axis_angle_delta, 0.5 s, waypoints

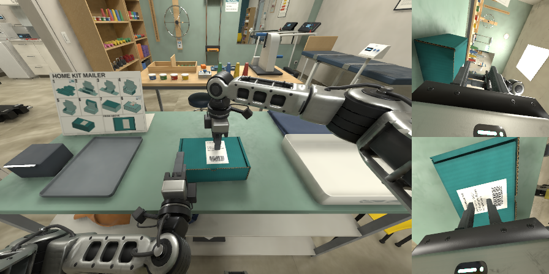R 493 -40 111, 1 0 -100, -100 -5 -1, 28. L 383 71 136, 100 4 0, 0 0 100, 44. Base. Head 0 40. Camera 125 0 449, 77 0 -64, 0 -100 0

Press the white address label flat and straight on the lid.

right position: -2.6 0.0 -2.4; rotation: 0.71 -0.10 -0.70 0.2
left position: 0.0 4.2 0.4; rotation: -0.12 -0.54 0.83 0.6
base: 0.0 0.0 0.0
head: -0.1 0.0
